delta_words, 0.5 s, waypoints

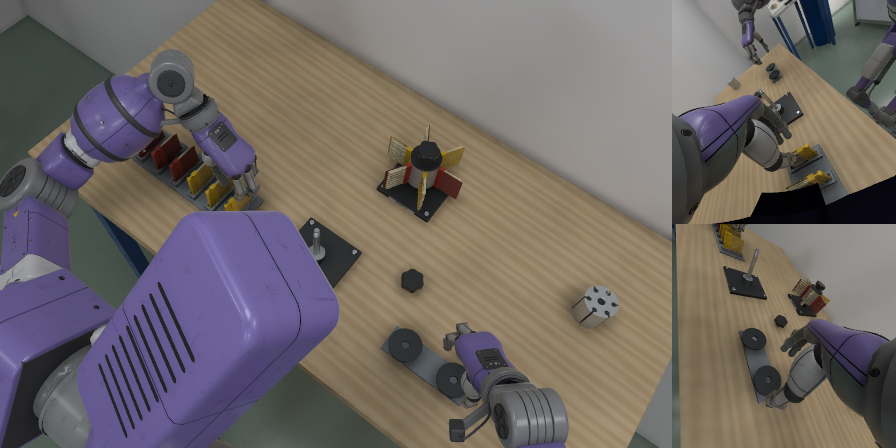R 224 919 235, 0 100 1, -14 -1 99, 73, tips 15 3 125, 24 91 126, 6 91 125, -10 40 66. L -152 901 556, 0 100 0, -80 0 60, 22, tips 15 -28 124, 24 -66 125, 6 -65 125, -10 -40 66. Base. Camera 1852, 3 88 47, 100 -3 0

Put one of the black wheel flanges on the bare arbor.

R right 1 down 55 away 3 tipaway 1 cw 1 open 1t500500500i500500500m500500500r500500500 L down 6 tipaway 0 close 1t500500500i500500500m500500500r500501499
